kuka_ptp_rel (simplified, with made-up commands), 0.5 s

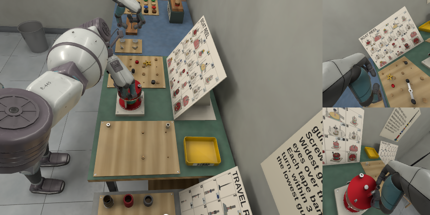R joints 78 27 -96 109 41 -109 135, 586 -45 106, 0 0 -100, 61 -80 0, 8, tips 24 37 133, 27 77 134, 9 54 80. L joints 60 68 -65 121 42 -65 58, 607 304 188, 0 0 -100, -100 0 0, 13, tips 24 -35 134, 26 -81 135, 9 -54 93. Torso joints 559. Base. Camera 643 -603 728, 11 62 -78, 99 -7 8

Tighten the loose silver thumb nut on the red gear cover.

R: PTP_REL {A1 5.07, A2 6.67, A3 -7.37, A4 6.58, A5 -8.58, A6 19.76, A7 -23.11}
R: GRIP(7.7)
R: SET_thumb({thumb_x -0.6, thumb_y 1.4, thumb_z -0.1})
R: SET_index({index_x -1.0, index_y 0.9, index_z 1.0})
R: SET_middle({middle_x 0.0, middle_y -0.4, middle_z 10.3})
L: PTP_REL {A1 -0.03, A2 -0.07, A3 -0.05, A4 -0.06, A5 -0.02, A6 -0.02, A7 0.00}
L: GRIP(13.3)
